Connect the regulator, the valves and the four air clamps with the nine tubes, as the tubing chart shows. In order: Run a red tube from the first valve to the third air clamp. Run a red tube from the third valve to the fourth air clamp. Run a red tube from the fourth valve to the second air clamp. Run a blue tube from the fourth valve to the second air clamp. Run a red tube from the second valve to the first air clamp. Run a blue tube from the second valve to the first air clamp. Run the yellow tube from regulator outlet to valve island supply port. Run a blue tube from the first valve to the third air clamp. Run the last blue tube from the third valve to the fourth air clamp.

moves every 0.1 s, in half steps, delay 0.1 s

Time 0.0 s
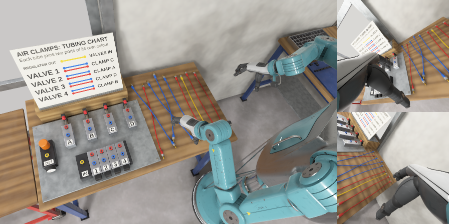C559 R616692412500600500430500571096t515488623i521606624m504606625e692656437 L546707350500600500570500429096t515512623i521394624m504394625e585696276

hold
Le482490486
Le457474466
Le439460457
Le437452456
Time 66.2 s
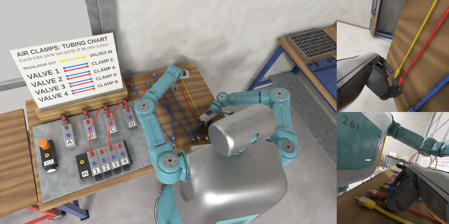C559 R583777383484578440416458467011t518529606i517565608m506543574e669717406 L551771473478586545408497461011t518472606i518434607m506457574e504725382

R520500508
R520500508
R519500507
R519498507
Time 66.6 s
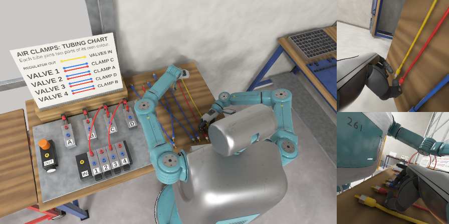C559 R587777385484578440416458467011t518529606i517565608m506543574e672716405 L552771473478586545408497461011t518472606i518434607m506457574e504725382

R513486505
R504474500501500498500
R496474498505500489500
R495486497508500480500
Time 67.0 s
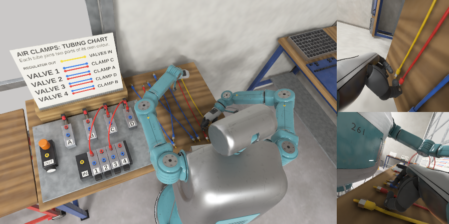C559 R589773385487580441414461467011t518529606i517565608m506543574e673712405 L552771473478586545408497461011t518472606i518434607m506457574e504725382

R494494495509500473500
R494496495511500470500
R493496496512500468500
R492498494514500469500
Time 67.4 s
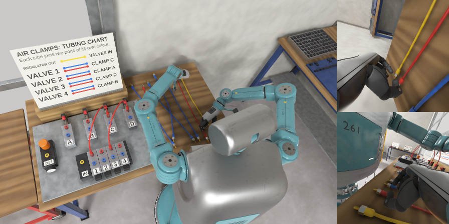C559 R588772385502584446409479465011t518529606i517565608m506543574e666701407 L552771473477586545408497461011t518472606i518434607m506457574e504725382

R492500494513500471500
R493500496512500472500
R496498498507500481500
hold
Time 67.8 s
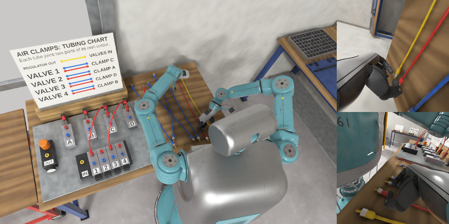C559 R587772384521587454407503464011t518529606i517565608m506543574e657691407 L551771473477586545408497461011t518472606i518434607m506457574e504725382

hold
hold
hold
R505516487 L489516512498500499500
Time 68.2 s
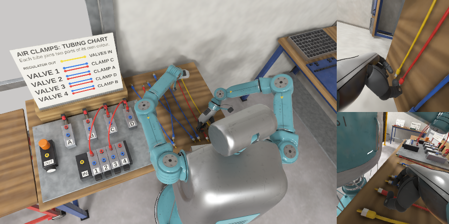C559 R587772384521586454407503464011t518529606i517565608m506543574e657691407 L552771473478586545408497461011t518472606i518434607m506457574e504725382

R511532474500502500500 L479532523
R513536475 L477536522
R510528480 L479530514500502500500
R505520489 L479524505
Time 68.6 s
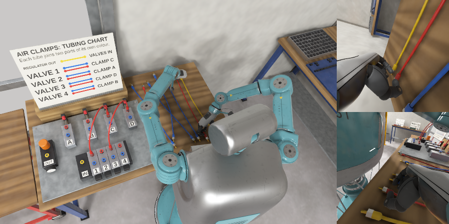C559 R590778379521586454406503465011t518529606i517565608m506543574e657694408 L547778477478587544408497461011t518472606i518434607m506457574e508727383

R502514496 L483516498
R500512500 L488516498
R499512502 L496516500
L502512501i499499501
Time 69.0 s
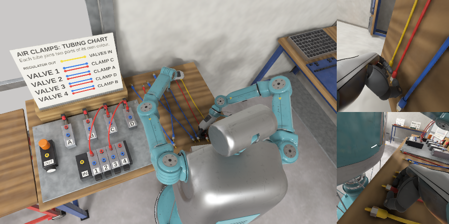C559 R590781379520586454406503465011t518529606i517565608m506543574e657696408 L545780477479587545408497462011t518472606i518435607m506457574e508729382

R500502500
hold
hold
Li500499501
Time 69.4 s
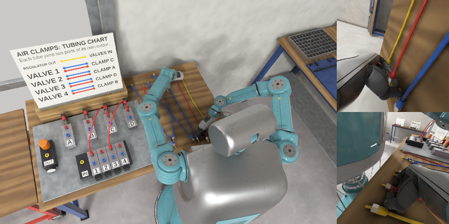C559 R590781379520587454406503465011t518529606i517565608m506543574e657696408 L545781477478587545408497462011t518472606i518435607m506457574e508729383

hold
Ri500501500 L504500502500492500500
R502500501500502500500 L505500503502486501500e498490504
L505502503502488501500
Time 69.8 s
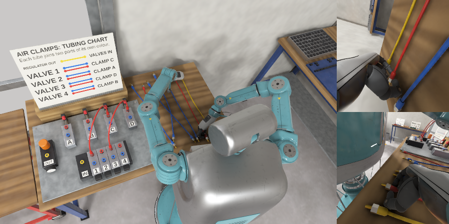C559 R590781379520587454406503465011t518529606i518566608m506543574e657696408 L546781477475586544410497456011t518472606i518435608m506457574e508728383

R500502500t500502500i500499500 L502504501t500498500i500501501
R500504500t500505500i500495500 L500506500t499495500i500505500
R500506500 L499508502
Ri500496500 L497508501t500496500i501505500
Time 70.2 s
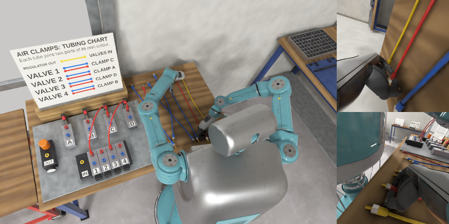C559 R590781379520587454406503466006t518532606i518563607m506543574e657696408 L546781478475586544411497455006t517469606i518438607m506457574e508728383

Ri500496501 Li500505500
Rt500501500i500496501 Lt500498500i500504501
Rt500502500i500496501 Lt500498500i500504501
Rt500500499i500499499 Lt501497498i501504498m500500499
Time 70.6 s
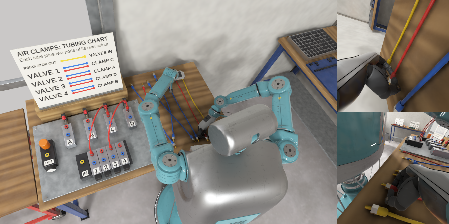C559 R590781379520587454406503466003t518534607i518559608m506543574e657696408 L546781478475586544411497455003t517467607i518441608m506457574e508728383

Rt501508495i502492495m500500498 Lt501489494i502511494m500500497
R502494501t502515491i503486491m500500497 L496496498t503483489i504516489
R501478503t503519489i504483490m500500497 L497480496m500500497
R498466504t502515492i503486493m500500497 L499466497t502482490i504517490m500500497
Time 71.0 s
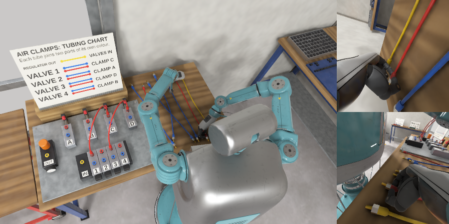C559 R590779379520587454406503466000t518535605i519558606m507543571e658695408 L546778477475586543411497455001t519465606i518442607m507457571e507727383

R498464504t501511494i502489495m500500497 L502464496t501486493i503514493m500500497
R499476502t500507497i501493497m500500497 L504476497t499490495i502510495m500500497
R499490502m500500497 Lt499492496i502508496m500500497
Rm500500497 Lm500500497
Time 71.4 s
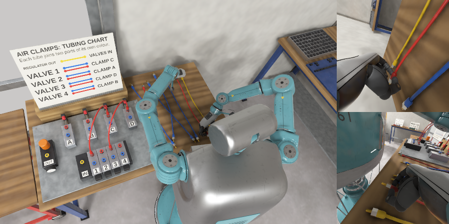C559 R590775379520587454406503466001t518535606i518558607m507543568e659691407 L546774477475586544411497455001t518465606i519442608m507457567e505725383

Lm500500497
Rt501508496m500500497
Li501509495m500499498
hold
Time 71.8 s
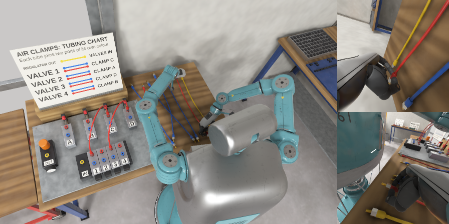C559 R590775379520587454406503466001t518535606i518558607m507543564e659691407 L546774477475586544411497455001t518465606i519442608m507456564e505725383

R502502501m500501499
L500500500
hold
hold
R490468506508494511500 L498468499497492489500
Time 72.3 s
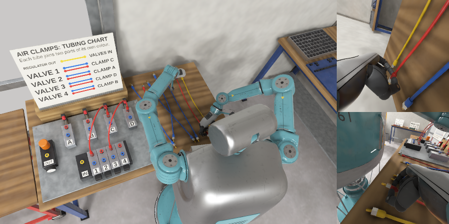C559 R590775379520587454406503466001t518535606i518558607m507544563e659691407 L546774477475586544411497455001t517465606i519442608m507456564e505725383

R480436512516486522500 L495436497492482476500
R475424518520484526500 L493420496491480470500
R471430521520484526500 L494426495491480469500
R469440525520484526500 L493432496493480470500
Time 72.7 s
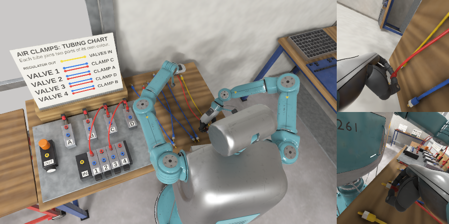C559 R584761384508594468411493456001t518535606i518558607m507544563e663685404 L546760476487592536418511443001t517465606i519442608m507456564e501720382

R467448526520484526500 L493436496492480471500
R467450526518484525500 L491436495492480471500e478476495
R464452526518484525500 L492438494491480470500
R463454528520484526500 L492440494491480470500
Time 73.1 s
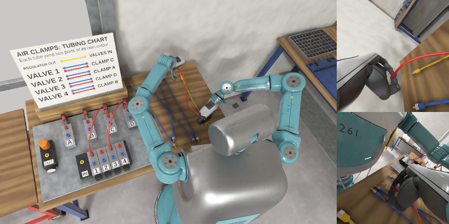C559 R577750390493598482419484444001t518535606i518558607m507544563e663683404 L544746475502596529432523431001t517465606i519442608m507456564e496716381

R464454526520484526500 L494438495493480470500
R466454527520484526500m500501499 L491438495493480470500
R466454527520484526500 L492438494492480471500
R464454526519484528500 L492438494491480470500
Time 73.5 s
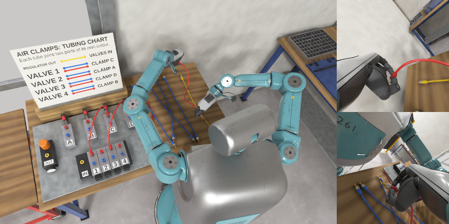C559 R568740396476597495430479432001t518535606i518558607m507545563e663684404 L543733473519595526449532420001t517465606i519442608m507456564e492713379

R466454527518484527500t502510494i502491495 L492438494491482469500
R465456529518484525500t502512493i502489494 L492440494493480470500
R463456528520484526500t502514492i503487493 L492440494492480471500t502492496m500499499e482480491
R464454526520484526500t501510495i502491495 L492438494492480471500
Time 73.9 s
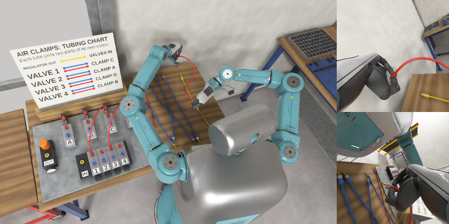C559 R560730402458591504443477421001t519535605i518558607m507545562e660686405 L543720472536590524469536412001t517465606i519442608m507455564e489710378

R466454527520484526500t500507497i501493497 L490440493492480471500t502490495i501511493
R465456529520484526500 L493440492492480471500t502488494i502512492
R464456531520484526500 L492440494493480470500t502486493i503514491
R465456529520484526500 L492440494493482470500t502484491i504516489
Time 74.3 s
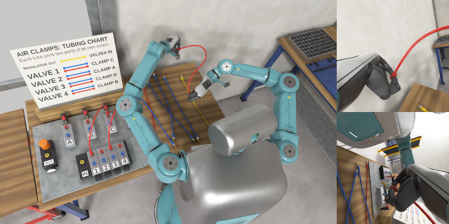C559 R552720409441580510458480412001t518535606i518558608m507545562e656689407 L541707470551582526490535407002t519465606i518442608m507455563e486707376

R467460526518486525500 L495444493492482471500t502483490i504517488
R480476517511492517500 L496466494495488484500t502486493i503514491m500500499
R492492507i502492496 L499488497498496495500t501490495i502510493
R499498502 Lt501493497i502508495
